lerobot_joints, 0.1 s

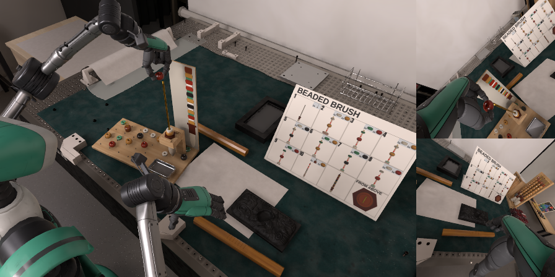R joints 96 92 -43 141 -95 102 -114, 382 -312 1032, 0 0 -100, 92 -38 0, 96, tips 15 -12 123, 21 106 124, 4 106 125, -13 107 122, -28 104 102. L joints 128 14 -66 66 73 -101 43, 589 17 1191, -1 0 -100, -99 12 1, 12, tips 15 -28 124, 15 -64 125, 7 -45 63, -10 -43 56, -22 -42 51. Torso joints 155. Base. Camera 116 -598 1706, 52 47 -72, 66 -75 -1
{"right_j1.pos": 96.5, "right_j2.pos": 91.9, "right_j3.pos": -43.2, "right_j4.pos": 140.6, "right_j5.pos": -94.8, "right_j6.pos": 102.0, "right_j7.pos": -113.6, "right_grip.pos": 100, "right_thumb_x.pos": 14.9, "right_thumb_y.pos": -12.0, "right_thumb_z.pos": 123.1, "right_index_x.pos": 21.1, "right_index_y.pos": 105.6, "right_index_z.pos": 124.2, "right_middle_x.pos": 3.9, "right_middle_y.pos": 106.2, "right_middle_z.pos": 125.3, "right_ring_x.pos": -12.5, "right_ring_y.pos": 106.7, "right_ring_z.pos": 121.6, "right_little_x.pos": -28.2, "right_little_y.pos": 104.4, "right_little_z.pos": 102.2, "left_j1.pos": 128.2, "left_j2.pos": 13.6, "left_j3.pos": -66.0, "left_j4.pos": 66.2, "left_j5.pos": 73.1, "left_j6.pos": -100.9, "left_j7.pos": 42.5, "left_grip.pos": 12, "left_thumb_x.pos": 15.3, "left_thumb_y.pos": -28.0, "left_thumb_z.pos": 123.9, "left_index_x.pos": 15.0, "left_index_y.pos": -64.4, "left_index_z.pos": 125.3, "left_middle_x.pos": 6.5, "left_middle_y.pos": -44.7, "left_middle_z.pos": 62.6, "left_ring_x.pos": -10.3, "left_ring_y.pos": -42.6, "left_ring_z.pos": 55.7, "left_little_x.pos": -21.8, "left_little_y.pos": -41.8, "left_little_z.pos": 50.6, "t1.pos": 155.1, "forward.pos": 0.0, "left.pos": 0.0, "turn_left.pos": 0.0}

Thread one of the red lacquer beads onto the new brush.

{"right_j1.pos": 96.5, "right_j2.pos": 91.9, "right_j3.pos": -43.1, "right_j4.pos": 140.6, "right_j5.pos": -94.7, "right_j6.pos": 102.0, "right_j7.pos": -113.6, "right_grip.pos": 100, "right_thumb_x.pos": 14.9, "right_thumb_y.pos": -11.9, "right_thumb_z.pos": 123.1, "right_index_x.pos": 21.1, "right_index_y.pos": 105.6, "right_index_z.pos": 124.2, "right_middle_x.pos": 3.9, "right_middle_y.pos": 106.2, "right_middle_z.pos": 125.3, "right_ring_x.pos": -12.6, "right_ring_y.pos": 106.7, "right_ring_z.pos": 121.6, "right_little_x.pos": -28.2, "right_little_y.pos": 104.3, "right_little_z.pos": 102.2, "left_j1.pos": 127.9, "left_j2.pos": 12.3, "left_j3.pos": -66.3, "left_j4.pos": 65.3, "left_j5.pos": 72.2, "left_j6.pos": -99.9, "left_j7.pos": 42.8, "left_grip.pos": 0, "left_thumb_x.pos": 16.2, "left_thumb_y.pos": -39.5, "left_thumb_z.pos": 121.0, "left_index_x.pos": 17.0, "left_index_y.pos": -53.6, "left_index_z.pos": 122.4, "left_middle_x.pos": 6.5, "left_middle_y.pos": -45.0, "left_middle_z.pos": 63.3, "left_ring_x.pos": -10.5, "left_ring_y.pos": -42.8, "left_ring_z.pos": 55.6, "left_little_x.pos": -21.2, "left_little_y.pos": -41.3, "left_little_z.pos": 50.8, "t1.pos": 155.1, "forward.pos": 0.0, "left.pos": 0.1, "turn_left.pos": 0.0}
